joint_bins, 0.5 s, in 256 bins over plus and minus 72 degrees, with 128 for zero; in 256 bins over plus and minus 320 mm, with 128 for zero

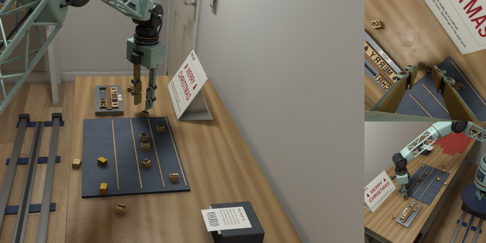R joints -6 53 66 1 61 13, 1003 105 65, 0 2 -100, -13 -99 -2, 46. Torso joints 6. Base. Camera -185 -690 820, 77 40 -51, 50 -86 7

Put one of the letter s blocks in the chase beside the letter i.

129 128 128 128 128 132 66 128 128 128 128
